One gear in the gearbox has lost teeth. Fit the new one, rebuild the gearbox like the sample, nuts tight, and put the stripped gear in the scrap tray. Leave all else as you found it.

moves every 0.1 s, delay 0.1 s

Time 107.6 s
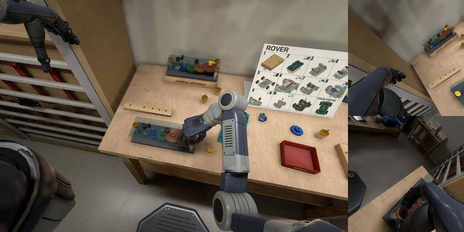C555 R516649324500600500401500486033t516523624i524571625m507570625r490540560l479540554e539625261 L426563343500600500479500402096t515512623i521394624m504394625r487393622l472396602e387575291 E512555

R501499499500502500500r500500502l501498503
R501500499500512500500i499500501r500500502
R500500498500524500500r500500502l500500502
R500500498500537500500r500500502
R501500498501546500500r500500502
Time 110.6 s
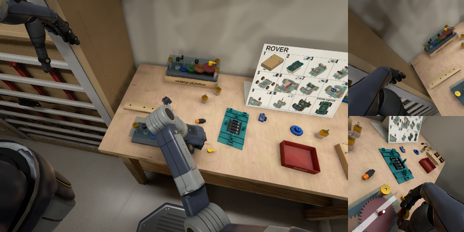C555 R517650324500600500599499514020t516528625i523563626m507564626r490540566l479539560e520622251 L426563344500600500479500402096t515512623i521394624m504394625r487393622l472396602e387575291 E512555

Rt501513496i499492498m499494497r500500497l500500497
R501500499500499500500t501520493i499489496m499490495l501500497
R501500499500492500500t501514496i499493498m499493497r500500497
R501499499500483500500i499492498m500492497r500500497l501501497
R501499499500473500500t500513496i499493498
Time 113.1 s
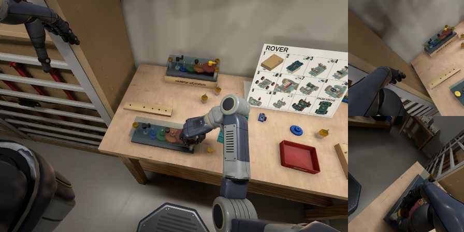C555 R516649323500600501401500490017t516530624i524561625m507563625r490543556l478542550e538626260 L426563344500600500479500402096t515512623i521394624m504394625r487393622l472396602e387575292 E512555

R500498501499496500500t498508498i499496499
R500499501t498512496i499494498m500494498
hold
Rt499513496i499494498
Rt499516495i499492498m499492497
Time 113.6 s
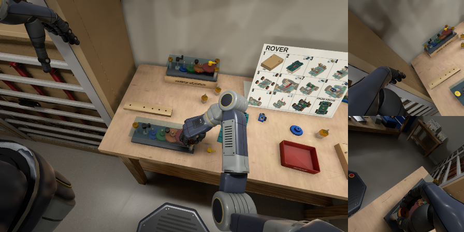C555 R516649323500600500401500486017t516530624i524561625m507563625r490543556l478542550e538625261 L426563344500600500479500402096t515512623i521394624m504394625r487393622l472396602e387575292 E512555

R500498501t499517495
R500497501
R500497501i498492497
R500496501
R500495501
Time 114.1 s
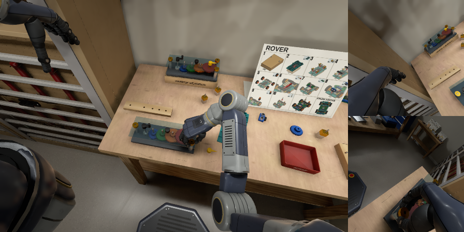C555 R516649323500600500401500486017t516530624i524560625m506563625r490543556l478542550e538625261 L426563344500600500479500402096t515512623i521394624m504394625r487393622l472396602e387575291 E512555

hold
hold
hold
R501496500500501500500
R501493500500502500500
R501490500500502500500
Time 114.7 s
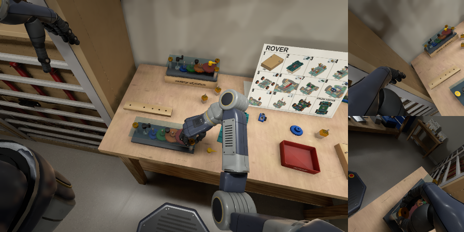C555 R516647324500600500401500487016t515530624i524560625m506563626r490543556l478542550e538625262 L426563344500600500479500402096t515512623i521394624m504394625r487393622l472396602e387575291 E512555

R502490499500504500500t500511497i499495499m500494498
R508493498500509500500
R514497496500514500500t501511497e499504491
R516499496500517500500m500493497
R516499497500517500500
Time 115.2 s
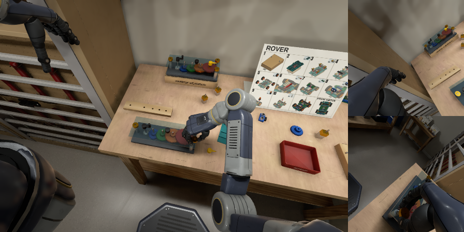C555 R520644323500600501400500504017t515530624i524560626m507564626r490543556l478542550e538626258 L426563343500600500479500402096t515512623i521394624m504394625r487393622l472396602e387575291 E512555

R516499498500517500500
R516500497500518500500t501510497m500494497
R516500497500517500500
R516500497500517500500
R516500497500517500500t501512497i499495498m499494498
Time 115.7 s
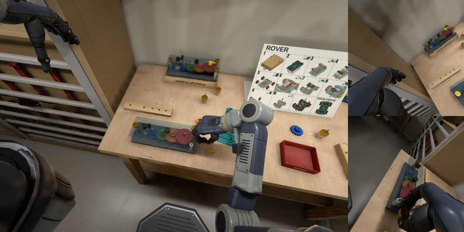C555 R529644322500600500407500536017t515529624i524560626m507563625r490543556l478542550e541629250 L426563344500600500479500402096t515512623i521394624m504394625r487393622l472396602e387575291 E512555

R516500497500517500500
R516504497500517500500
R517509497500517500500
R517510497501517500500
R516510497501517500500
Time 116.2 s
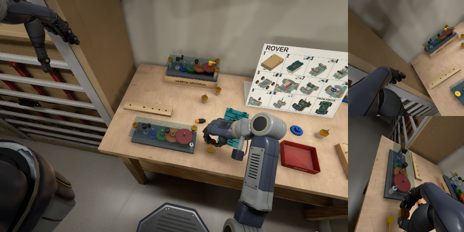C555 R538647321500600500424500565017t515530624i524560625m506563625r490543556l478542550e545632240 L426563344500600499479500402096t515512623i521394624m504394625r487393622l472396602e387575291 E512555

R516510497500517500500
R517511497500517500500
R517511498500517500500
R517510498500518500500
R517509498501518499500
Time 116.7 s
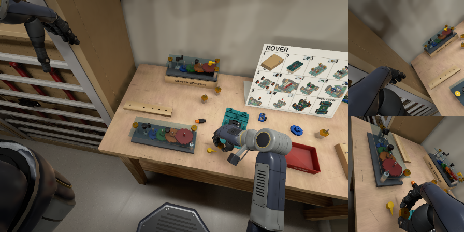C555 R547653321500600500450500587017t515530624i524560625m506563625r490543556l478542550e551632229 L426563344500600500479500402096t515512623i521394624m504394625r487393622l472396602e387575292 E512555

R517510497501517499500
R515510496500516500500
R513511497500514500500
R510515498500510500500
R506517498500507500500
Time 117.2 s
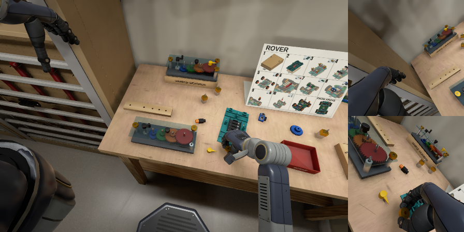C555 R555659320500600500478500598017t515530624i524560625m506563625r490543556l478542550e556631221 L426563344500600500479500402096t515512623i521394624m504394625r487393622l472396602e386575292 E512555

R503516498500506500500
R502514498501504500500
R501510498501502500500t502512497i499494498
R501505499
R501502499
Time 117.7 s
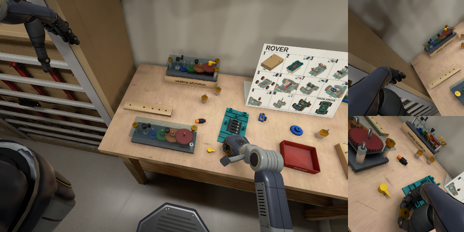C555 R556667320500600500486500599017t515530624i524560625m506563625r490543556l478542550e558630218 L426563344500600500479500402096t515512623i521394624m504394625r487393622l472396602e386575292 E512555

R501501499
R501501499
hold
hold
Rt501506499i499497499m500497499
Rt500499500i500499500m500499500
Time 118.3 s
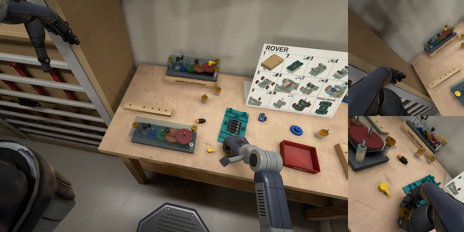C555 R556667320500600500486500599017t516530624i524561625m506563625r490543556l478542550e558630218 L426563344500600500479500402096t515512623i521394624m504394625r487393622l472396602e387575292 E512555

Rt500498500i500501500m500502500
Rt500497500i500503500m500503500
Rt500497500i500504500m500504500
Rt500492500i500511500m500507500r500499502l500499501
Rt500491500r500496503l500498505
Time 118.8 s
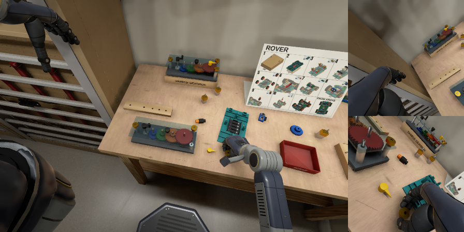C555 R556667320500600500486500599026t516526624i524566625m506568625r490543556l478542551e558630218 L426563344500600500479500402096t515512623i521394624m504394625r487393622l472396602e387575292 E512555

Rt499491500i500509500r500499505l500499504
Rt499494500i500505500m500502500r500499504l501498504
Rr500501505l501499504
Ri500502500r500499505l501499504
Rt500504500i500499500m500499500l500500503
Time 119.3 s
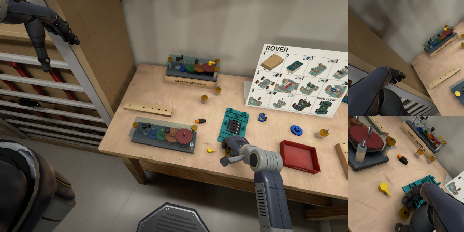C555 R556667320500600501486500599042t515517624i524575625m506572625r490541564l479539558e558630218 L426563344500600500479500402096t515512623i521394624m504394625r487393622l472396602e387575292 E512555

Rt501512499i500495500m500496499r500500501l500501500
Rt501518497i499492499m500493498r500500497l500500498
Rt501518496i499491498m500493497l501500497
R500496499t499494501i500502500m500504501r500500502l500500502
R501488499500501500500t499488503m500506502r500500502l500500502
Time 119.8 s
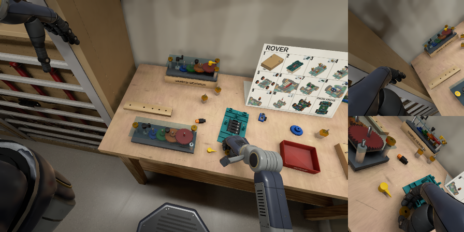C555 R556667320500600500486500599021t516531622i523567624m506568624r490540563l479539557e558630218 L426563344500600499479500402096t515512623i521394624m504394625r487393622l472396602e386575292 E512555

R500480499500503500500t499486503m500506502
R499475500500504500500t500495501m500502501r500500501l500500501
R494475502500508500500t500500499
R488479506500514500500t500502499m500499499
R483483509500517500500
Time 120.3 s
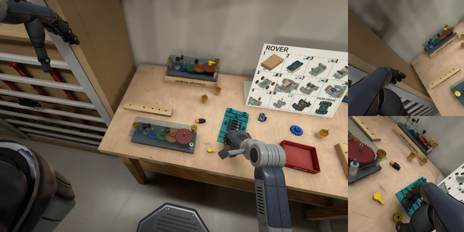C555 R553655321500600500500500600037t515521624i524572625m506573626r490540566l479539560e556631222 L426563344500600500479500402096t515512623i521394624m504394625r487393622l472396602e386575292 E512555

R482484510500517500500
R482483510500517500500
R483483509500518500500
R484486508500518500500
R484491508500517500500
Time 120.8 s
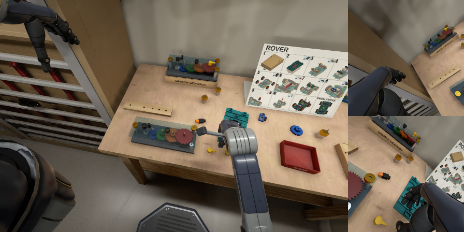C555 R544646327500600500534500594036t515521624i524572625m506572625r490540566l479539560e549632234 L426563344500600500479500402096t515512623i521394624m504394625r487393622l472396602e387575291 E512555

R484494509500517500500e479497520
R484497509500518500500
R484499509500517500500
R485500509500517500500
R486500508500518500500
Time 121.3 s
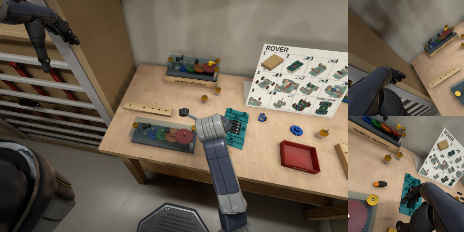C555 R535645332501600500564500577036t515521624i524572625m506572625r490540566l479539560e538630245 L426563344500600500479500402096t515512623i521394624m504394625r487393622l472396602e387575291 E512555

R485499508500518500500
R484498508500517500500
R485499508500517500500
R485500508501517500500
R485500509501517500500
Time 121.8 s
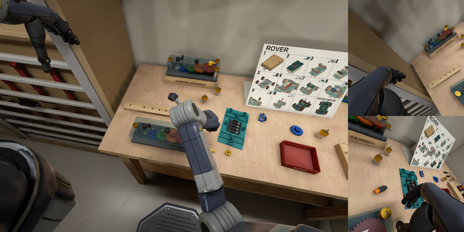C555 R526645337501600500586499551036t515521624i524572625m506572625r490540566l479539560e527624255 L426563344500600500479500402096t515512623i521394624m504394625r487393622l472396602e387575291 E512555

R486499509500517500500
R489500507500517501500
R492503505500516501500
R497505502500514500500
R500505499500511500500
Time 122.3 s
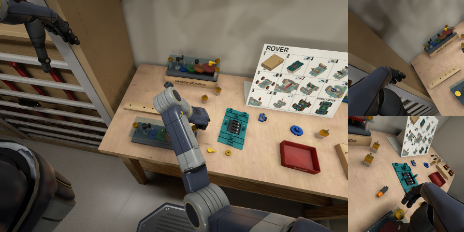C555 R520646341501600500598499522036t515521624i524572625m506572625r490540566l479539560e519617263 L426563343500600500479500402096t515512623i521394624m504394625r487393622l472396602e387575291 E512555

R501504499500508500500
R501503499500505500500
hold
hold
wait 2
R501503498
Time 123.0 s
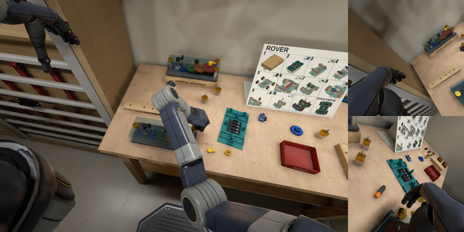C555 R520648341501600500599499514036t515521624i524572625m506572625r490540566l479539560e518615265 L426563343500600500479500402096t515512623i521394624m504394625r487393622l472396602e387575291 E512555

R502506498
R502506499
R501505500
R501503500
hold
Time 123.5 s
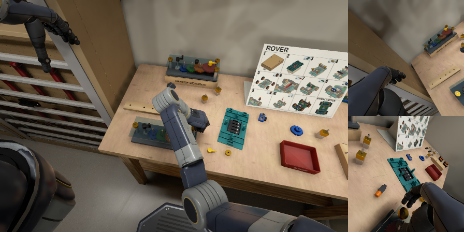C555 R520651341501600500599499514036t515521624i524572625m506572625r490540566l479539560e518616264 L426563343500600500479500402096t515512623i521394624m504394625r487393622l472396602e387575291 E512555

hold
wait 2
Rt500507500i500492500m500493500
Rt500502500i500499500m500499500
Rt501509498i500496499m500496499r500500498l501500498
Rt500504500i500495500m500496500r499500500l501500500
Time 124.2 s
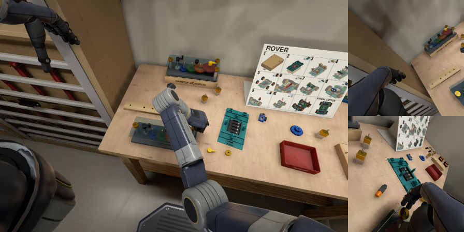C555 R521651341501600500599499514028t515525624i524569625m506569625r490540565l479539559e518616264 L426563343500600500479500402096t515512623i521394624m504394625r487393622l472396602e387575291 E512555

Rt500502501i500496501m500496501r500500501
Rt500496501i500497501m500497501l500500501
Rt500503499i500498499m500498499
Rt501513497i499493498m500494498r500500497l500500498
Rt502522494i499490497m500491496l500500497
Rt502521494m499490497r500500497l501500497
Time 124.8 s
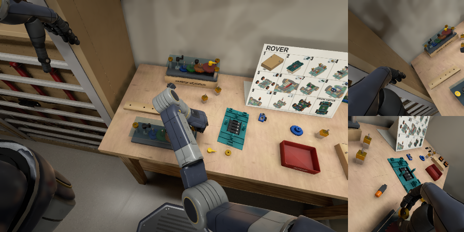C555 R520651341501600500599499514017t515530624i523561625m506563624r490540565l479539559e518616264 L426563343500600500479500402096t515512623i521394624m504394625r487393622l472396602e387575291 E512555

R501499499500496500500i499492498m499491497r500500497l501501497
R502499499500487500500r500500497
R502499499500476500500r500500497l500500498
R501500499501467501500r500500497l500500498e516518477
R501500499501461501500t499516495i499494498m501493497l500500498
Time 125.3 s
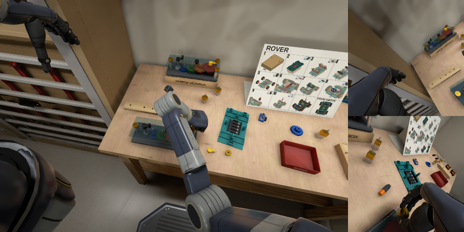C555 R521651341500600500592500540014t518532624i524560625m505561625r490540560l479540554e523622258 L427563343500600499479500402096t515512623i521394624m504394625r487393622l472396602e387575291 E512555

R501499498500460500500t497514496i499495498m501494498r500501497l500500498
R501500498500459499500t494511496i499495498m501496498l500501498
R501500499500459500500t492509497i499496499m500497499
R501499499500459500500t492507498i500497499m500498499r499501499
R502499499500459500500t493509497m500497499l499501499
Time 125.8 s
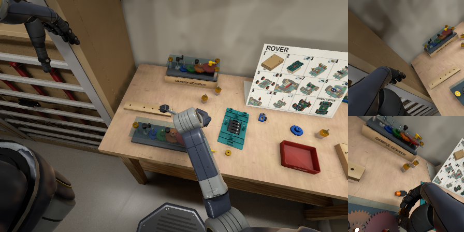C555 R520650342500600500538500593015t518531624i523561625m506562625r491541557l479541552e537629248 L426563344500600500479500402096t515512623i521394624m504394625r487393622l472396602e387575291 E512555

R503500499500459500500t495511497i499496499m500495498r499501499
R503500499500459501500t496510497i499497499r500502499
R504500500500460501500
R504500500501460501500t495510497m500495498
R503500500501459500500
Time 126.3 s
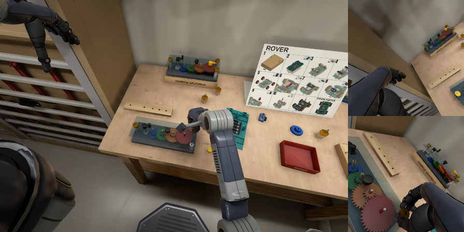C555 R520650341501600500461501592015t517531624i523560625m506562625r490543556l478542551e542630249 L426563344500600500479500402096t515512623i521394624m504394625r487393622l472396602e387575292 E512555

R503499501500459500500
R503499501499459501500e495489532
R503499502500459501500
R503499502500460500500
R502499502500460500500t495512496
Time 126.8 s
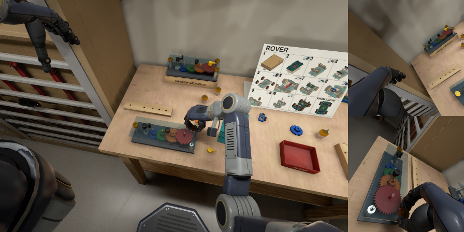C555 R520651341501600500407501537015t517531624i523560625m507562625r490543556l478542551e541624265 L426563344500600500479500402096t515512623i521394624m504394625r487393622l472396602e387575292 E512555

R502499502500464501500
R502499502500472501500t495513496i499496499m499494498
R501499502500482500500t495513496i499495499
Rt495515495i499493498m499492497
hold
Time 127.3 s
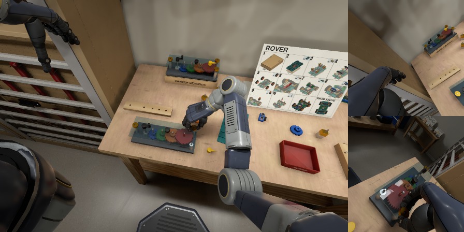C555 R520650341501600500401500486015t517532624i524561625m506563625r490543556l478542551e543619276 L426563344500600500479500402096t515512623i521394624m504394625r487393622l472396602e387575292 E512555

Rt495514495i499494498
Rt495512496i499495498m500493497
Rt497506498i499497499m500496499
Rt500501500i500500501m500500501
Rt500499500i500501500m500502500
Rt499498500i500503500m500503500
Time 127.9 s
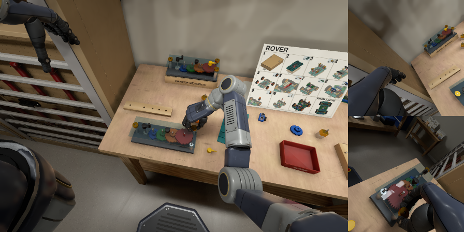C555 R520650341500600500401500486018t517530624i524562626m506564626r490543556l478542551e543618276 L426563344500600500479500402096t515512623i521394624m504394625r487393622l472396602e387575292 E512555

Rt499497499i500503499m500504499
Rt498494500i500508500m500506500r500499502l500499501
Rt498493500i500508500m500505500r500496504l501497503
Rt498495500i500505500r500499505l501498505
Rt499498500r500499503
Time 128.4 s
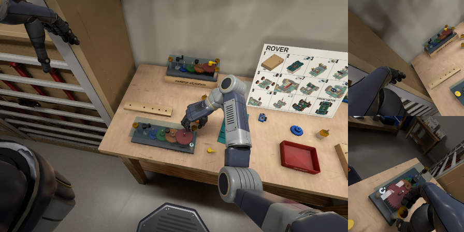C555 R520650341500600500401500486034t515522624i524572625m506571625r490540559l478539554e543618276 L426563343500600500479500402096t515512623i521394624m504394625r487393622l472396602e387575291 E512555

Rr500501504
R501500499500505500500l500501503
R501499499500516500500r500501503
R500499498500529500500r500500502l500500502
R500500498501542500500l500500501
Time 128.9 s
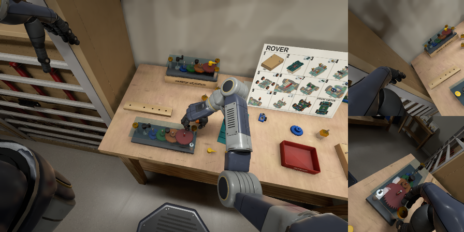C555 R520650341501600500401501511034t515522624i524571625m506571625r490542564l478540558e542622270 L426563343500600499479500402096t515512623i521394624m504394625r487393622l472396602e387575291 E512555

R501500498501549500500r500499502l501499502
R501499498500550501500e495516460
R501499499500550501500r500499501
R501500500500551500500
R500500499501551499500
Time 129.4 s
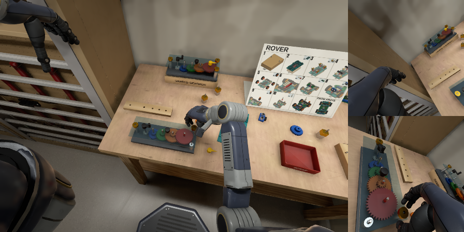C555 R520650341500600499453501588034t515522624i524571625m506571625r490540566l479539560e541630250 L426563344500600499479500402096t515512623i521394624m504394625r487393622l472396602e387574291 E512555

R500500499501550499500
R500500499500551500500
R500500499500551500500
R500500499500551500500
R500500499500551500500
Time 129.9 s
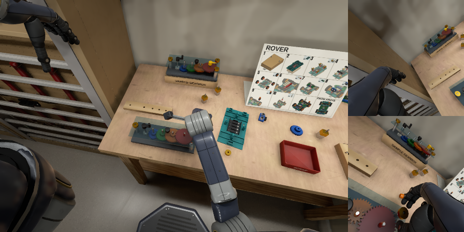C555 R520650341499600500546500589034t515522624i524571625m506571625r490540566l479539560e535628249 L426563344500600500479500402096t515512623i521394624m504394625r487393622l472396602e387574292 E512555

R500500499500551499500e464481524
R500500499499551499500
R500500498499545500500
R501499498499535500500
R501499498499522499500
